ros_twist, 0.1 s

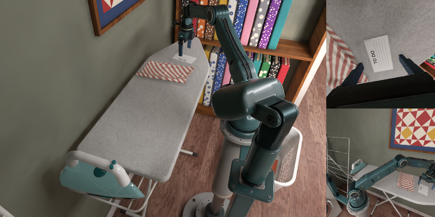R 378 -493 934, 0 0 -100, -19 -98 0, 100. Camera 81 728 1599, 25 -70 -67, -94 -33 0

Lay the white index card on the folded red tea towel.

twist: {linear: {x: 0.003, y: 0.007, z: -0.040}, angular: {x: 0.00, y: 0.00, z: -0.04}}
gripper: {position: 0.100}
